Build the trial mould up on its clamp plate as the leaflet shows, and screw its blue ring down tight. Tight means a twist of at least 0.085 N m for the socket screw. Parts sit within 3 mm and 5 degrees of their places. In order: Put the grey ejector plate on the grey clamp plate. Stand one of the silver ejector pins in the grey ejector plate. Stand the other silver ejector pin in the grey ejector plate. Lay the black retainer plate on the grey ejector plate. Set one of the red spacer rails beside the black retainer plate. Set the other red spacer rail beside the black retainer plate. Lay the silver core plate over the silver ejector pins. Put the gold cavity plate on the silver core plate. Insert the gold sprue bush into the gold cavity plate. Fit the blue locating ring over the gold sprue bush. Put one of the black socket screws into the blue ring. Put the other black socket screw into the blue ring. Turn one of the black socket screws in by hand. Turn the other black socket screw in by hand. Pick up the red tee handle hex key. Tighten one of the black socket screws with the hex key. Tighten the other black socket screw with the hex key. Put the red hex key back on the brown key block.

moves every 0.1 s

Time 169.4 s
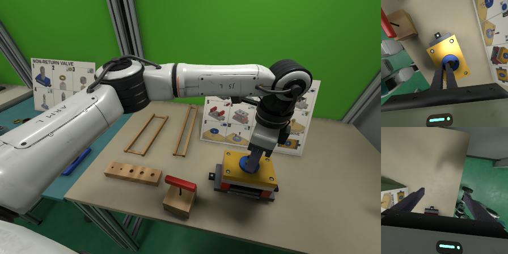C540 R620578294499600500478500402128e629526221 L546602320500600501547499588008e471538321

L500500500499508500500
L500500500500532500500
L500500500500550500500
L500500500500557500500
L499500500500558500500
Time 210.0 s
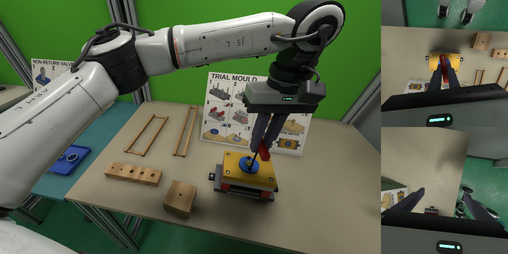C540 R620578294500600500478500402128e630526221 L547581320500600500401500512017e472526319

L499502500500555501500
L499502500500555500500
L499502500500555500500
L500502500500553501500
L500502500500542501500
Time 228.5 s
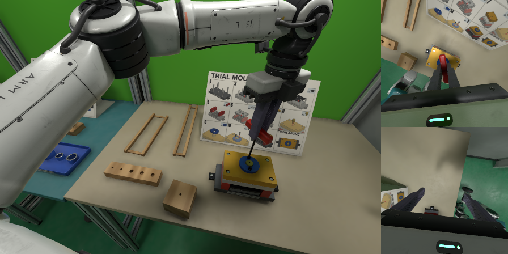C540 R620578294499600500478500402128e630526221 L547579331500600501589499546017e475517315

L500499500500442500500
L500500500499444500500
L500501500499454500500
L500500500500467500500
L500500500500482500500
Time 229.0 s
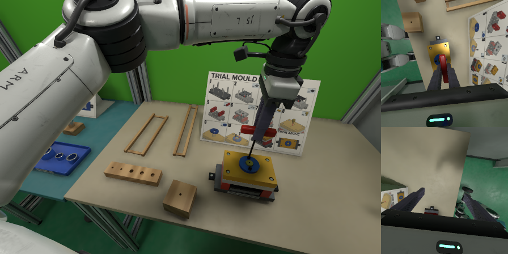C540 R620578294499600500478500402128e630526221 L548579330500600500518500598017e475514314

L500500499500494500500
hold
hold
L500501500
L500502500
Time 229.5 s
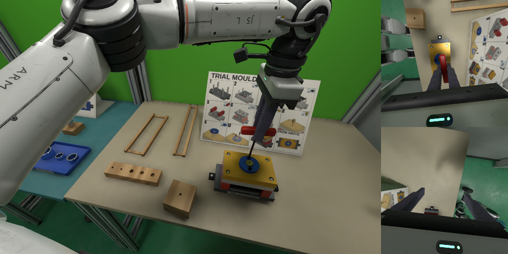C540 R620578294499600500478500402128e630526221 L548580330500600500513500599017e475514314

L500503500
L500504501
hold
L499502500
hold
hold
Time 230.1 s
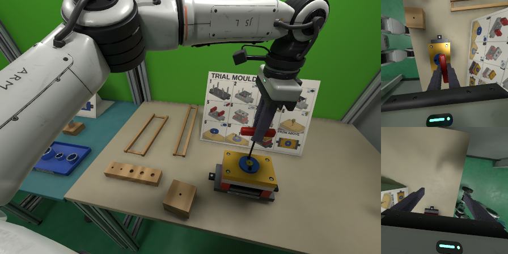C540 R620578294500600500478500402128e630526221 L548580330500600501513499599017e474514314

L499503500500510501500
L499503500500522501500
L500504500500532501500
L500504501500540501500
L500504501500549501500
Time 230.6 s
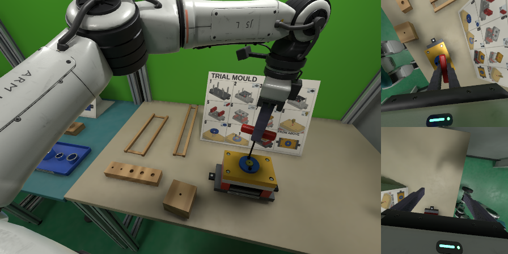C540 R620578294500600500478500402128e630526221 L548580330500600501554499584017e475516315

L500504500500555500500
L500505500500558500500
L501505500500558500500
L501505500500558501500
L501505500500559501500
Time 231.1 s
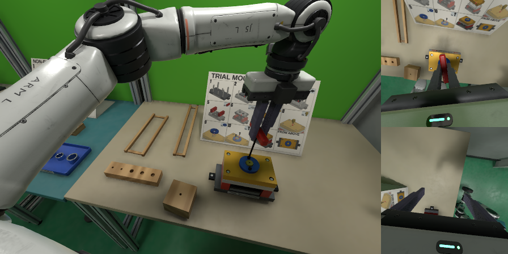C540 R620578294500600500478500402128e630526221 L548580331501600501600499494017e475519316

L500505500499559500500
L500504500499559500500
L500504499499559500500
L500505499500558500500
L500505499500558500500
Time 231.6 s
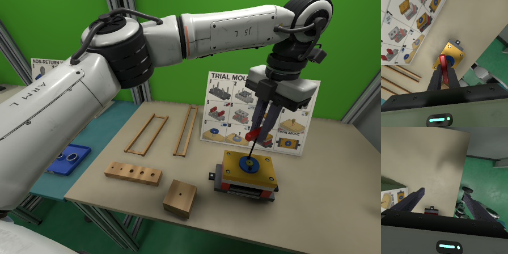C540 R620578294499600500478500402128e630526221 L548580331501600501541500409017e475522317

L500505499499557500500
L500505500499550501500
L500505499499542501500
L499505499499538500500
L499504499499537500500
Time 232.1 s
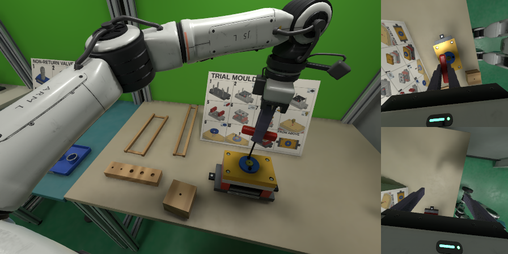C540 R620578294499600500478500402128e629526221 L549581331501600500455500411017e475525318

L499502500499536501500
L500502499500536501500
L499502499500537501500
L499502500500537501500
L500502500499537501500
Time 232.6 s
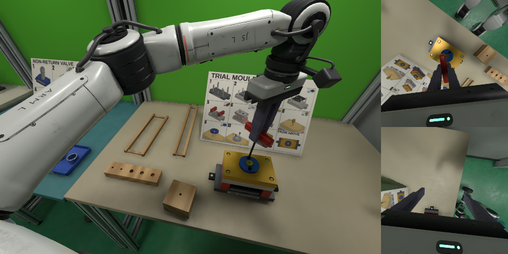C540 R620578294499600500478500402128e630526221 L549581330500600500409500458017e475526318

L500502499500536501500
L500500500500486500500
hold
L500500500500489500500
hold
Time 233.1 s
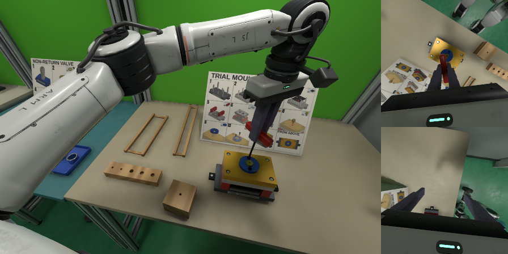C540 R620578294499600500478500402128e630526221 L549581330500600499409500459017e475526318

hold
L500500500500506500500
L500500500500511500500
L500500500500508500500
hold
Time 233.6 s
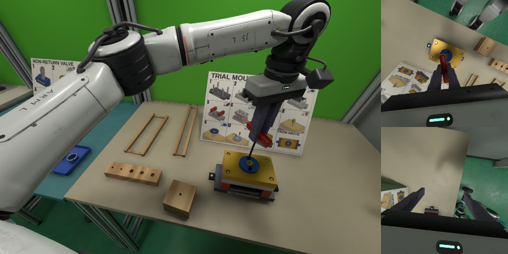C540 R620578294499600500478500402128e629526221 L549581330500600499405500469017e475526318

hold
L500493500
L499486500
L494480498500497500500
L487480495500493500500
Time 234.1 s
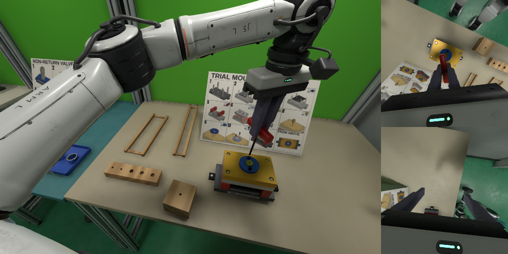C540 R620578294499600500478500402128e629526221 L548576330500600499405500468017e474524317

L475488490500488500500
L466499485500484500500
L462508484500482500500
L461514484499481501500
L461518484498481501500
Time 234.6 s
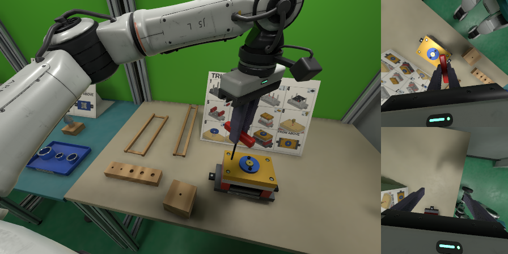C540 R620578294499600500478500402128e630526221 L531576323501600501419501442017e456523323

L462520484499481501500
L463521483499481501500
L463520483499481501500
L462519484499481500500
L462518485499482500500e463505496
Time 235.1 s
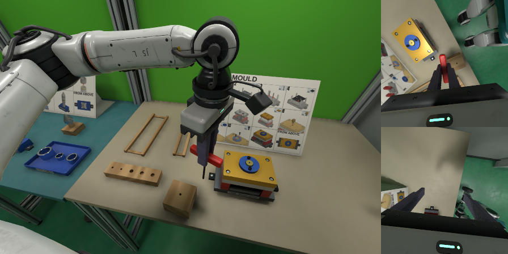C540 R620578294499600500478500402128e629526221 L510587314501600500445500417017e435528324

L467516487499485501500
L474514489499488501500
L482510492499491501500
L487507495500494500500
L491504497500496500500
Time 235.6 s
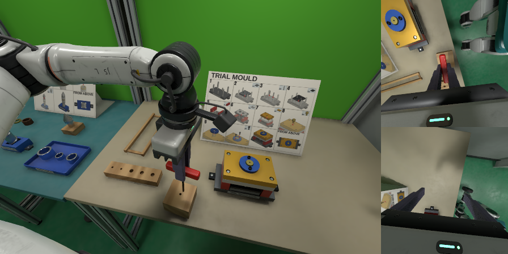C540 R620577294499600500478500402128e629526221 L497593309500600500463500407017e423530322

L494503498
L498501499500499501500
L500500500
L500500500500500500500
L500500500
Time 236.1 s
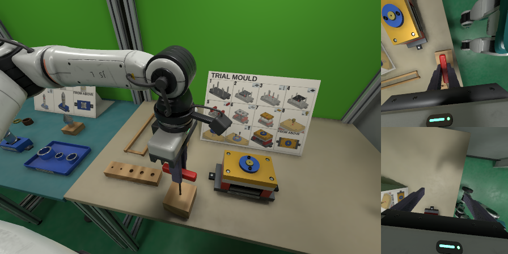C540 R620577294499600500478500402128e629526221 L495594309500600500466499406017e421530322

hold
L500502501
L499504501
L499505501
L500505501
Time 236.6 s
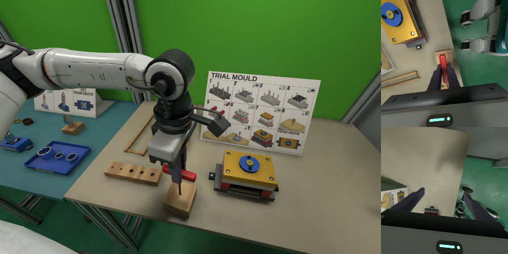C540 R620577294499600500478500402128e629526221 L495595309500600499465499406017e421531322

L500506501
L499506500
L500500500
hold
L500500500
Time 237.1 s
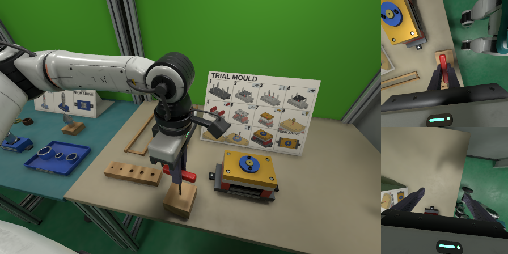C540 R620577294499600500478500402128e629526221 L495596309500600500465500406017e421532322

hold
hold
hold
Re501495499 L500497500
L499494500
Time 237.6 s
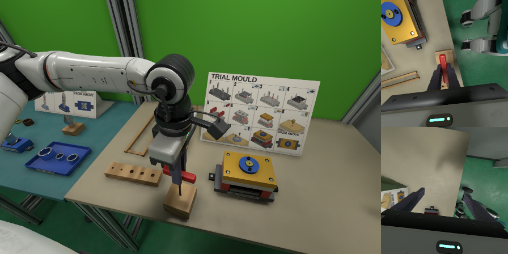C540 R620579294499600500478500402128e630527221 L495597309500600499465499406017e421533322

L499495500
L500497500
L501497500
hold
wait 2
L500501500
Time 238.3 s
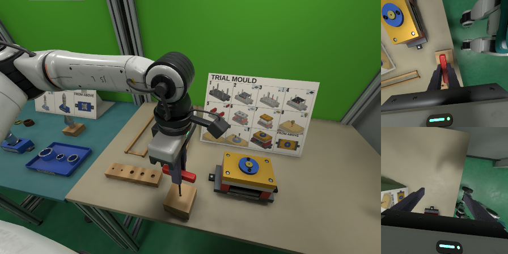C540 R620579294499600500478500402128e630527221 L495596309500600499465499406017e421532322

L500502500
L500504500
L500505500500499499500
L500505500
L500505500500500500500
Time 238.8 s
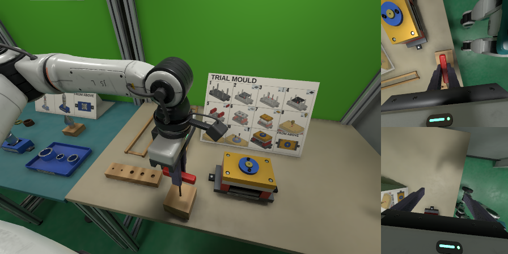C540 R620579294499600500478500402128e630527221 L495598309501600499466500406017e420533322

L500504500
L500504500
L500503500
hold
hold
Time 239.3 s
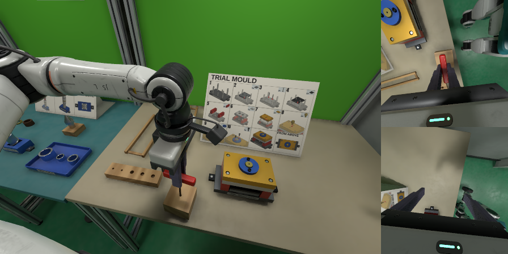C540 R620579294499600500478500402128e630527221 L495600309500600499466500406017e421534322

L500505500
L500510500
L500513500
L500514500
L500513500
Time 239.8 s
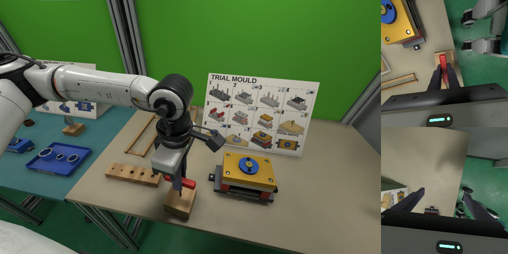C540 R620579294499600500478500402128e630527221 L495605309500600499466500406017e421537322

L500511499
L500508500
L499505500
hold
L500501500
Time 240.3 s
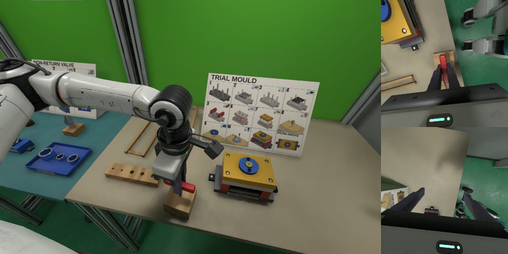C540 R620579294499600500478500402128e630527221 L495609309501600499466500406017e420539322

hold
hold
L500500500500500500523
hold
hold
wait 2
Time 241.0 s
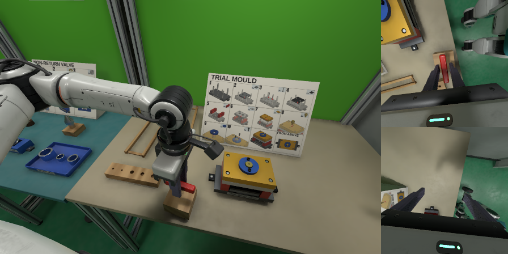C540 R620579294499600500478500402128e630527221 L495610309501600499466500406040e420539323

hold
L500498500
L500492500
L501483500
L501470500
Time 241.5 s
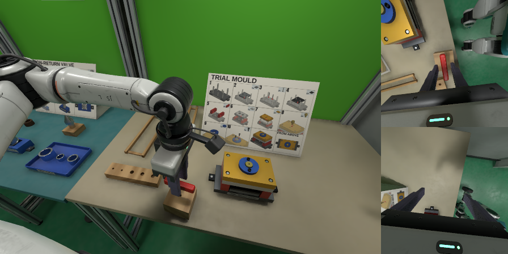C540 R620579294499600500478500402128e630527221 L495604309501600499466500406040e421537322

L499459499500500500506
L493453499e495476494
L487454499500500500517
L479466498
L473481498499500501515
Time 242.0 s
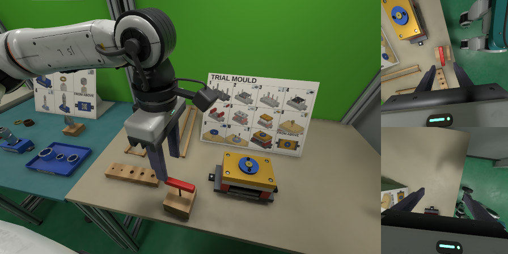C540 R620579294499600500478500402128e630527221 L488582308501600500466500406066e415527319

L473494499
L476502500500500501503
L483507499
L490508499
L495508500
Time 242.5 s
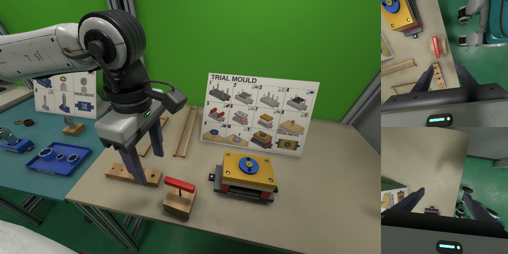C540 R620579294499600500478500402128e630527221 L479584308500600500466500406070e405529314

L497507500
L499504499
hold
hold
hold
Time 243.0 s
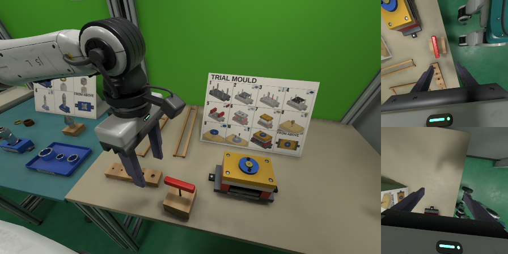C540 R620579294499600500478500402128e630527221 L478586308500600499466500406070e404530314

hold
hold
hold
hold
hold
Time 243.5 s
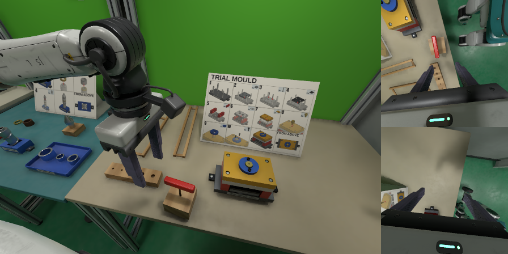C540 R620579294499600500478500402128e630527221 L478585308500600499466500406070e404530314

done
